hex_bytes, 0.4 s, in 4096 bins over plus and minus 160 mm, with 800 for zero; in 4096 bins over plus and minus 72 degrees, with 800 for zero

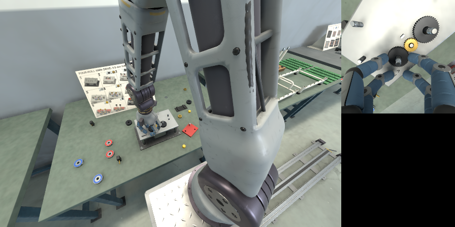R -107 496 333, -1 100 0, 94 1 -35, 33, tips 18 -24 147, 18 25 147, -18 16 144, -18 -16 144. Base. Head -24 48. Camera 593, 0 74 67, 100 0 0

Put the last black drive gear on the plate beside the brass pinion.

7FF7FE807800800800B6580078F81A8008AF81F80083A8138007C6813800800800800800
